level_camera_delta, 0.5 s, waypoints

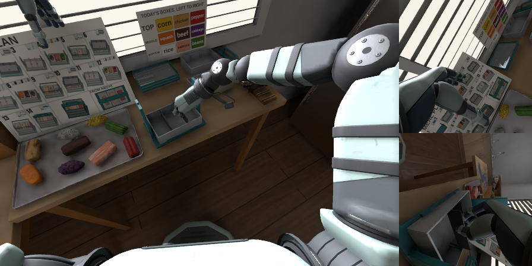R -60 437 384, -32 88 34, -78 -5 -62, 0, tips 12 33 104, 20 45 105, 5 43 105, -8 36 47. L -330 178 396, 0 100 -1, 16 -1 -99, 81, tips 13 10 103, 18 -89 104, 3 -89 105, -11 -90 102. Base. Head -4 55. Camera 502, 0 82 57, 100 0 0

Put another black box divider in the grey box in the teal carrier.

R500523500t500510497i499496499m500494497r500500500 L500500500 B500500500
